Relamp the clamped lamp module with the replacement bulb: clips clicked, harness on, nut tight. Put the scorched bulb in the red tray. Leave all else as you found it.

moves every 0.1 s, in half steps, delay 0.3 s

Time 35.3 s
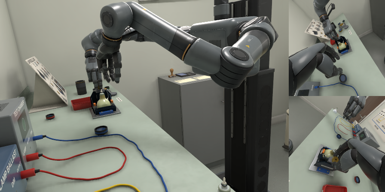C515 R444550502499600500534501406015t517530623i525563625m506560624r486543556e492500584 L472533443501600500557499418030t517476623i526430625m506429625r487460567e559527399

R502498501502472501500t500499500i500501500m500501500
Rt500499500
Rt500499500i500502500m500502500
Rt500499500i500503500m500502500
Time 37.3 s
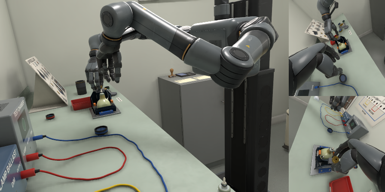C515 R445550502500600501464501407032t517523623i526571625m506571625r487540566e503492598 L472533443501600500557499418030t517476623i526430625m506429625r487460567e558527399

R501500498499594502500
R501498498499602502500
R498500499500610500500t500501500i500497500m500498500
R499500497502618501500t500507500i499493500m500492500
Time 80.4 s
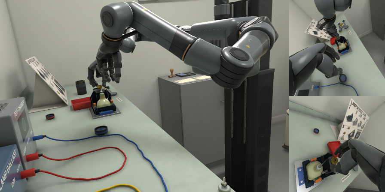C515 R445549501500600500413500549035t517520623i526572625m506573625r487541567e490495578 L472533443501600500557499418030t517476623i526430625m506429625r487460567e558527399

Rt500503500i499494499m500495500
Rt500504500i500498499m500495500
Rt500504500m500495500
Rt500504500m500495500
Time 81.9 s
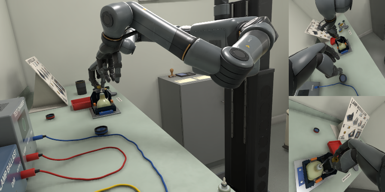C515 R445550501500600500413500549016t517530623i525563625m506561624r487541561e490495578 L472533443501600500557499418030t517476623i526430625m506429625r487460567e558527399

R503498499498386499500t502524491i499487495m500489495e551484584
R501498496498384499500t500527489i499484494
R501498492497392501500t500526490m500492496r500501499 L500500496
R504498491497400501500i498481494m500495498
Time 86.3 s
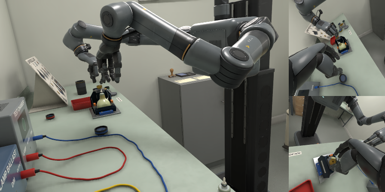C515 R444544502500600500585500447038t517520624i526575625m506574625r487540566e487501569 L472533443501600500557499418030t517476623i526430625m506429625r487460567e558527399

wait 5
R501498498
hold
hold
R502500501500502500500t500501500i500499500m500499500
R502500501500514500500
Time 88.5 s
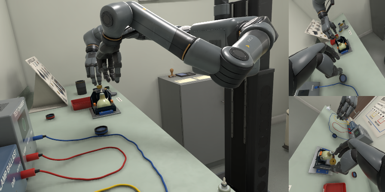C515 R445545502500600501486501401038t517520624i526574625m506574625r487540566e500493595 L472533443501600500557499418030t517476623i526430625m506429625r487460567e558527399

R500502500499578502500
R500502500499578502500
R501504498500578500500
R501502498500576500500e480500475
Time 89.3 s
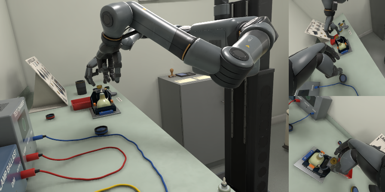C515 R445546502500600499403500475038t517520624i526574625m506574625r487540566e500492595 L472533443501600500557499418030t517476623i526430625m506429625r487460567e558527399

R500502500503566499500e470502445
R500502500502556501500
R501502498502542501500
R500512500503524499500
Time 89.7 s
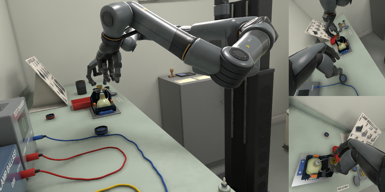C515 R445546501500600499404501529038t517520624i526574625m506574625r487540566e493493584 L472533443501600500557499418030t517476623i526430625m506429625r487460567e558527399

R500520500500512500500t500503500i500497500m500496500
R502516501500504500500t500505500i499495500m500494500
R502506501i499494500
Rt500505500i499494500m500494500
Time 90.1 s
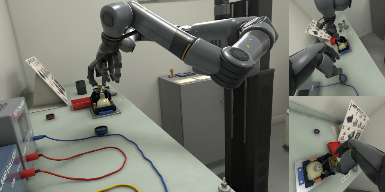C515 R445549501500600500413500549037t517520624i526573625m506573625r487540566e490495578 L472533443501600500557499418030t517476623i526430625m506429625r487460567e558527399

R500500500t500504500i499494500m500494500
Rt500504500i499494500m500494500
Rt500504500i499494500m500494500
Rt500504500i500499500m500499500
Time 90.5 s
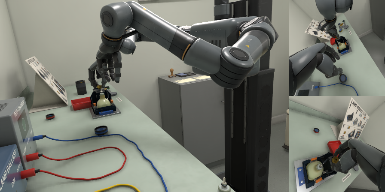C515 R445550501500600500413500549023t517526624i525566625m506565625r487540566e490495578 L472533443501600500557499418030t517476623i526430625m506429625r487460567e558527399

Rt500505499i500496499m500497499
Rt501516495i499491497m500492496r500501498
Rt502525491i499485495m500487494r500500497
Rt503527489i499484494m500486493
Rt503527490i499483494m500485494r500500497
R500498500500494500500r500500497
R500498500500458500500t504527490m500486494e517490534
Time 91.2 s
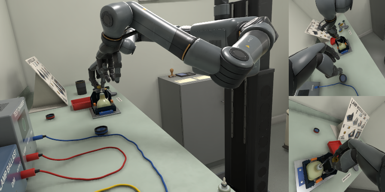C515 R445550501500600500413500549016t517530623i525563625m506561625r487540564e490495578 L472533443501600500557499418030t517476623i526430625m506429625r487460567e558527399

R500498500500420500500r500500497
R502498501498400499500
R501498496498394499500
R503498493500392500500t499528489i498482493m500491495r500501498 L501500496
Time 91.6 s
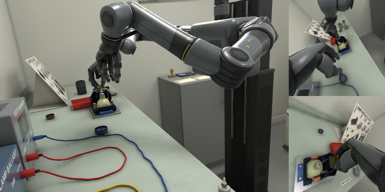C515 R445550502500600501402500521015t520529624i525563625m506559624r487540561e494494585 L472533443501600500557499418030t517476623i526430625m506429625r487460567e558527399

R503496493500392500500t498527489i498481493m500493496r500501498e534486539
R504494491498402499500i498479493m500496498e522484521
R506494490497412501500i498477492m500499499r500501499e507492505
R509494488498416499500e496496494
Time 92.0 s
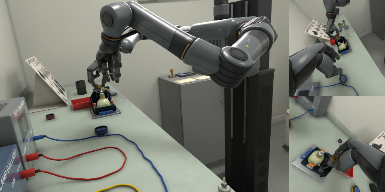C515 R445550503500600502417501445011t517532623i525566625m506553622r487541558e503492598 L472533443501600500556499417030t517476623i526430625m506429625r487460567e558527399

R511494489499416497500t508521492i498476491m500502501r500501499
R511494489499420497500
R514496491499434497500
R516496493499454497500 L504498500
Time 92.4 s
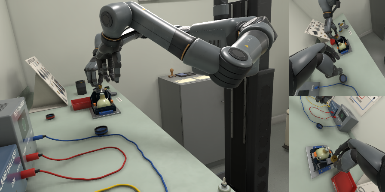C515 R443549503499600501465500406006t513535621i525566626m506551620r487542557e502492597 L472533443501600500557499418030t517476623i526430625m506429625r487460567e558527399

R515496495501476496500t508524491m500501501 L504498501
R517496496501492496500
hold
hold
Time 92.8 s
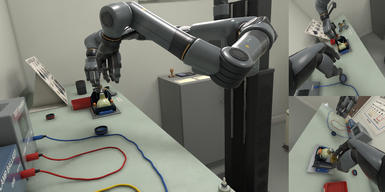C515 R443549502499600499499499400009t514533622i525565626m506552621r486542556e499494593 L472533443501600500557499418030t517476623i526430625m506429625r487460567e558527399

Rt505515495i499486495
Rt501503499i500497499
Rt500499500i500501500m500501500
R514498497t500499500i500501500m500502500
Rt501499500i500502500m500503500
Rt501498500i500502500m500504501
Rt501493500i501506499m500514502r500499503
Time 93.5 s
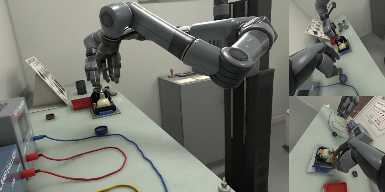C515 R443549502499600499500499400013t514530623i525567626m506553622r486542556e499494593 L472533443501600500557499418030t517476623i526430625m506429625r487460567e558527399

Rt502490500i501507499m500521502r500498506
Rt502493500i500504499m500523502r500498508
Rt501497501i500501500m500512502
Ri500498500m500501501r500500504
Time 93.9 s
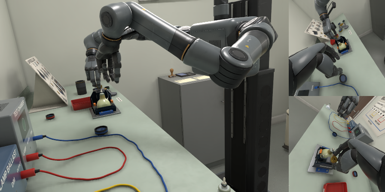C515 R444549502499600499500499400027t515524623i526572625m506565623r487541559e499494593 L472533443501600500557499418030t517476623i526430625m506429625r487460567e558527399

Rm500496501
Rr500500502
R502502501
R502504501
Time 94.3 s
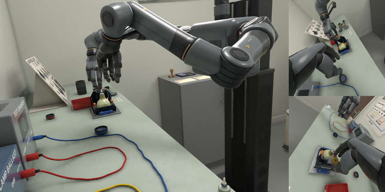C515 R445549502500600500500500400036t516521624i526572625m506574624r487540565e499494593 L472533443501600500557499418030t517476623i526430625m506429625r487460567e558527399

R500504500
hold
hold
hold
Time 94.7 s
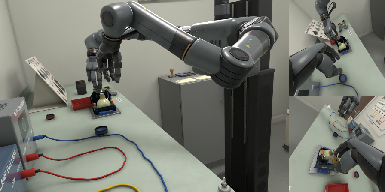C515 R445549502500600500500500400034t516521624i526572625m506572625r487540567e499494593 L472533443501600500557499418030t517476623i526430625m506429625r487460567e558527399

R500502500t500505500i500495500m500495500
R497502501502500501500t500511500i499490500m500490500
hold
Rt501507498i500497499m500497499r500500499
Rt502514496i500494498m500496498r500500497
R500500500500506500500t503522492i499490496m500492496
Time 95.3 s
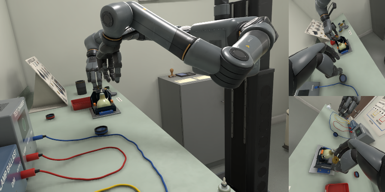C515 R444550502500600500500500400022t516527624i525566625m506566625r487540567e498495593 L472533443501600500557499418030t517476623i526430625m506429625r487460567e558527399

R500500500500536500500t502519494i499490497m500493497r500500497
R500500500502570501500t502516495i499491497m500495498r500500497
R501498498500584500500t502518494i499490497m500495498r500500497
R501498496498582499500t503520493i499488497m500494498r500500497 L501500498
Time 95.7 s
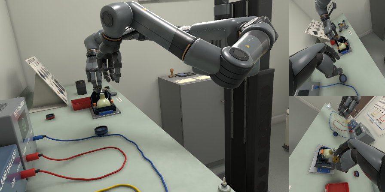C515 R444550502500600501495501400016t517531623i525565624m506562623r487540564e500494595 L472533443501600500557499418030t517476623i526430625m506429625r487460567e558527399

R501498496497558501500r500500497
R499498497497524501500i499489497m500494497e504492501
R499498497r500501497
hold
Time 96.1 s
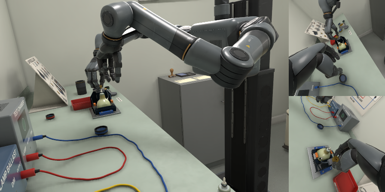C515 R445550502501600501441501419016t515531623i525564624m506562623r487540560e504492599 L472533443501600500557499418030t517476623i526430625m506429625r487460567e558527399

R499498497502502501500
R499498497502526501500r500501499
R499500497500558500500
R499500497500576500500
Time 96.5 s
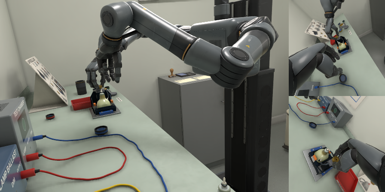C515 R445550502501600500436500423016t515531623i525564624m506562623r487541557e504491599 L472533443501600500557499418030t517476623i526430625m506429625r487460567e558527399

R499500497500582500500
R499500497500582500500
R498500499502580501500e467500453
R498500499502556501500 L500500500
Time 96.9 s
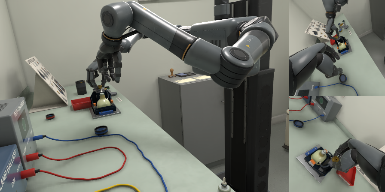C515 R445550502501600500410501457016t515531623i525564624m506562623r487542557e501492596 L472533443501600500557499418030t517476623i526430625m506429625r487460567e558527399

hold
hold
R496500500501536498500
R496500499501570498500t506521493m500494498r500501500
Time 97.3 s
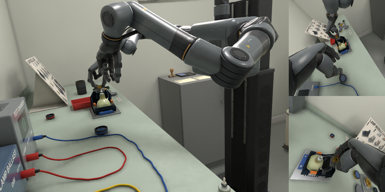C515 R445550501500600500400500503016t515531623i525564624m506562623r487542557e496492589 L472533442501600500557499418030t517476623i526430625m506429625r487460567e558527399

R496500499503582499500
R498500499503584499500
R497500501501584498500e476496426
R497500501503570499500e488466433
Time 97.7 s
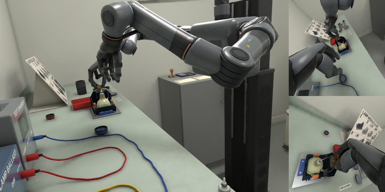C515 R445550501500600499407501536016t516531623i525564624m506562623r486543557e491494580 L473533443501600500557499418030t517476623i526430625m506429625r487460567e558527399

R497498501503500499500e506460490
R496498500501424498500
R497498503500390500500
R497500501500382500500
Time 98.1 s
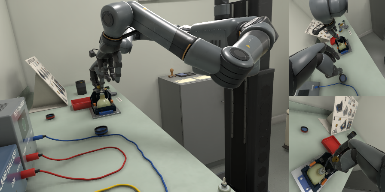C515 R445550501500600499436501577016t516531623i525564624m506562623r486543557e488491569 L472533443501600500557499418030t517476623i526430625m506429625r487460567e558527399

R496500499500382500500
R499498497500382500500
R499498497500390500500 L499502497
R499500497500402500500e528490533
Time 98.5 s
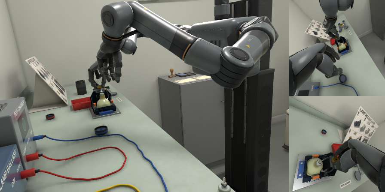C515 R445550502501600500400501507016t517530623i525564624m506561623r486543557e497490590 L472533443501600500557499418030t517476623i526430625m506429625r487460567e558527399

R499498497498410499500
R499498497498416499500 L501500496
R499500497500420500500
R499500497500420500500t502521492i499489496m500496498
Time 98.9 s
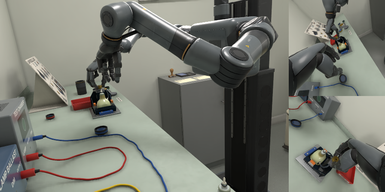C515 R445550502500600501425501434016t517531623i525565625m506561623r486543557e504488598 L472533443501600500557499418030t517476623i526430625m506429625r487460567e558527399

R500498496500416500500e469538475
R501498496501410498500e462554466
R501498498501400498500 L497500501
R501498498501388498500
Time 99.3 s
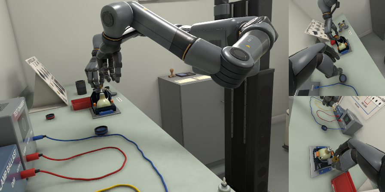C515 R444550502499600501477501403016t518531623i525564624m506561623r486543557e500492595 L473533443501600500557499418030t517476623i526430625m506429625r487460567e559527399

R503498499501382498500 L501500498
R503498499501384498500e456520392
R503496499503420497500
R504492500503468499500t502519494i499487496m500494498e489492463
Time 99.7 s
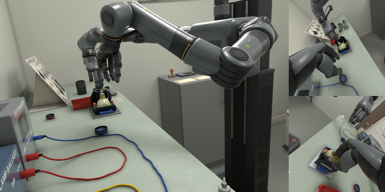C515 R444550502499600500552501414016t517532623i525565624m506562623r486543557e490501579 L472533443501600500557499418030t517476623i526430625m506429625r487460567e558527399

R504492500
R504496501503500499500
Rt502514496i499490497m500496499
Rt502512496i499491497m500497499
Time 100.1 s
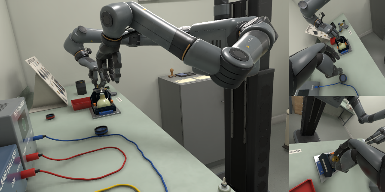C515 R444549501499600499585500447016t516532623i525565624m506563623r486543557e487501569 L472533442501600500557499418030t517476623i526430625m506429625r487460567e558527399

hold
hold
hold
hold
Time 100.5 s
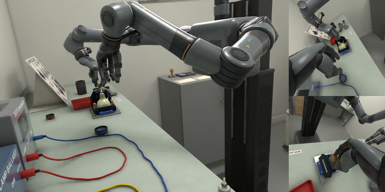C515 R444549501500600500585500447016t516531623i525565624m506563624r486543557e487501569 L472533443501600500557499418030t517476623i526430625m506429625r487460567e558527399

R503486519500508500500
R508474540500516500500
R513482572500522500500t503514496i499490497m500496498
R515504594500526500500t503513497i499491498m500496499
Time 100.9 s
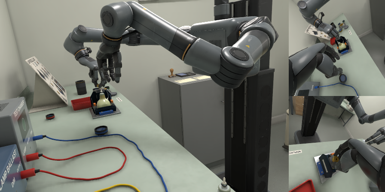C515 R444548502500600500584500446016t516531623i525565624m506563624r486543557e487500571 L472533443501600500557499418030t517476623i526430625m506429625r487460567e558527399

R513542587500528500500t503514496
R510576568498528499500t503516495i499489497m500495498e536506566
R505596547501526498500t503518494i499488496m500493497e529512546
R505596530501524498500t503519493i499487496e519514529
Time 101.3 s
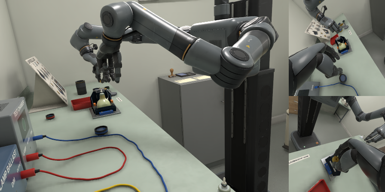C515 R447547518499600501574501432016t517531623i525565624m506563624r486543557e495499589 L472533443501600500557499418030t517476623i526430625m506429625r487460567e558527399

R505578519500518500500 L501500498
R504554512500510500500
R502538505500504500500
R501532503t501512497i499490497m500496499 L500500500
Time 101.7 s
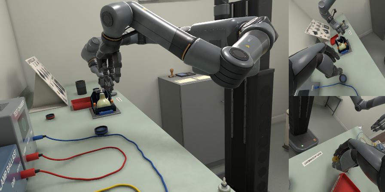C515 R448567528500600501559500419016t517532623i525565624m506563624r486543557e499502596 L472533443501600500557499418030t517476623i526430625m506429625r487460567e558527399

R500518500m500497499
R500506500t501509498i499493498
Rt501504499i500498500m500499500
Rt501500500i500501500m500501500
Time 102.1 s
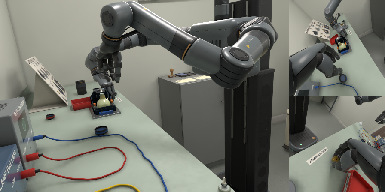C515 R449576529500600501557500418016t517531623i525565624m506563624r486543557e499504596 L472533443501600500557499418030t517476623i526430625m506429625r487460567e558527399

Ri500502500
Rt500499500i500502500m500502500
Rt500498500i500502500m500503500
Rt500494500i501506500m500506500r500499502
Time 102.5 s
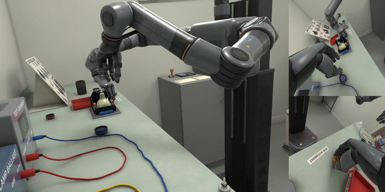C515 R449576529500600501557500418019t517530623i525566625m506564624r486543557e499504596 L472533443501600500557499418030t517476623i526430625m506429625r487460567e558527399

Rt500491500i501507500m500508500r500499505
Ri500505500r500497507
Rr500498507
hold
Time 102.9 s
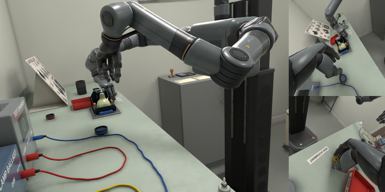C515 R449576529500600501557501418027t517526623i526571625m506568624r487542558e499504596 L472533443501600500557499418030t517476623i526430625m506429625r487460567e558527399

Rt500499500r500500503
Rm500501500
hold
R500500500
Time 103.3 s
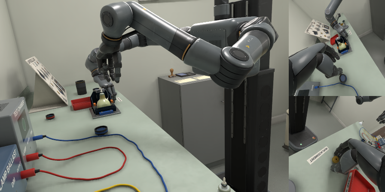C515 R449576529500600501557501418037t517520623i526574625m506573624r487540566e499504596 L472533443501600500557499418030t517476623i526430625m506429625r487460567e558527399

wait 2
R502474501 L489502528500502500500
R508446497 L476504555500506500500
R529432488499504502500 L466506575500508500500
R552432477500508500500 L461506583500510500500
R566430470500508500500 L461506588499512502500
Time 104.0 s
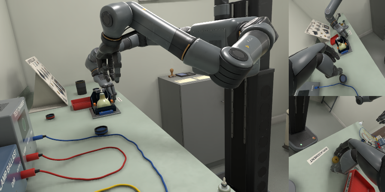C515 R449572529500600501557501418038t517520623i526574625m506574624r487540566e500502597 L471533447501600500556499417030t517476623i526430625m506429625r487460567e555526402

R569434467500508500500 L460508590501510503500
R559444470498508499500 L459508589502510501500
R546458477499506497500 L459508589500510500500
R524478488 L458510589499510502500
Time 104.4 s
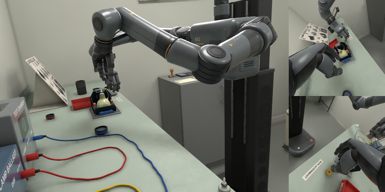C515 R460557523499600501553501415038t517520623i526574625m506574624r487540566e507495603 L462535465501600500549499413030t517477623i526430625m506429625r487460567e544524413

R508494497 L457512588501510503500
L458522585501510503500
L463534578501510503500
L473538563499508502500
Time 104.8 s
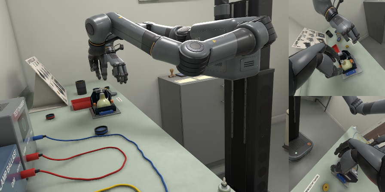C515 R468549519499600501549501413038t517520623i526574625m506574624r487540566e510492605 L453537484502600500542499409030t517477623i526430625m506429625r487460567e535519429

L481534544499506502500
L489520522501504503500
L498506506
hold
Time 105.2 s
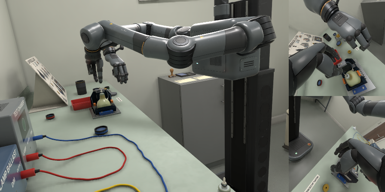C515 R468550519500600500550500413038t517520623i526574625m506574624r487540566e510492605 L446544500502600500535499406030t517476623i526430625m506429625r487460567e531516445

hold
hold
hold
L498518499
